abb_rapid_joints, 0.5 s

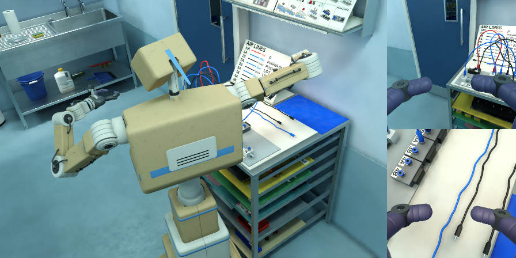R joints 34 108 -55 87 -39 41 147, 315 -595 200, 48 35 -80, 58 -81 -1, 40, tips 0 -28 130, 0 28 131. L joints 28 41 3 119 -57 -3 161, 481 197 375, 64 -76 -9, -76 -65 0, 40, tips 0 29 131, 0 -28 131. Torso joints 586. Base. Camera -1066 249 1157, 78 -22 -58, -34 -93 -10
T_ROB_R: MoveAbsJ [33.8,108.1,-55.4,87.1,-39.0,40.7,147.0], vmax, fine, tool0;
T_ROB_R: g_MoveTo 39.8;
T_ROB_R: Set_thumb [0.0,-28.4,130.4];
T_ROB_R: Set_index [0.0,28.0,130.8];
T_ROB_L: MoveAbsJ [28.2,41.5,2.7,119.4,-57.5,-2.8,160.8], vmax, fine, tool0;
T_ROB_L: g_MoveTo 40.1;
T_ROB_L: Set_thumb [0.0,28.5,130.5];
T_ROB_L: Set_index [0.0,-28.2,130.6];
Set_torso [585.9];
Set_base [0.0,0.0,0.0];

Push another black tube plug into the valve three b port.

T_ROB_R: MoveAbsJ [20.2,95.1,-32.3,78.8,-64.5,15.5,150.2], vmax, fine, tool0;
T_ROB_R: g_MoveTo 39.3;
T_ROB_L: MoveAbsJ [28.3,41.4,2.7,119.5,-57.5,-2.9,160.8], vmax, fine, tool0;
T_ROB_L: Set_thumb [0.0,28.9,130.7];
T_ROB_L: Set_index [0.0,-28.2,130.5];
